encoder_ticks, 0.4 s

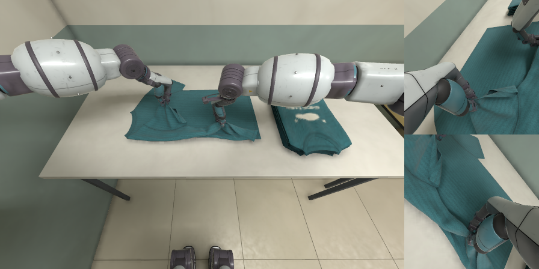R joints 104 40 -101 111 -118 74 -121, 627 -92 872, -33 -19 -92, 90 23 -37, 0, tips 22 52 150, 31 70 154, 6 67 152. L joints 107 52 -100 103 72 -49 23, 725 182 914, -11 8 -99, -82 56 14, 0, tips 21 -47 154, 29 -65 155, 6 -61 155. Torso joints 485. Base. Head 0 56. Camera 184 0 1437, 56 0 -83, 0 -100 0
3230,2508,899,3311,701,2885,676,0,22,52,150,31,70,154,6,67,152,3263,2640,909,3225,2867,1487,2311,0,21,-47,154,29,-65,155,6,-61,155,485,0,0,2048,2049,2687

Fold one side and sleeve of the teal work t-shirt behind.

3228,2518,903,3333,690,2885,706,0,24,68,144,29,53,147,6,63,151,3288,2643,896,3240,2867,1462,2345,0,24,-78,142,29,-44,147,7,-52,151,485,0,0,2048,2050,2686
